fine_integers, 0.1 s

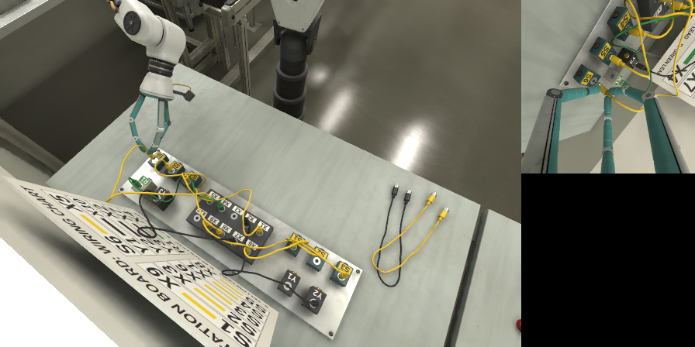R 572 -203 91, 75 6 -66, 66 2 75, 14, tips 0 -22 199, 8 3 200, -8 4 200. Base. Camera 772 259 688, -40 -22 -89, -45 89 -2
57188,-20278,9111,16952,17727,8332,1383,0,-2173,19928,835,302,19966,-839,408,19978,0,0,0

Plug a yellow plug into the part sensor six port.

57110,-20284,8750,16920,17712,8353,47,0,-2115,19929,200,213,19763,-217,306,19774,-5,-16,-2
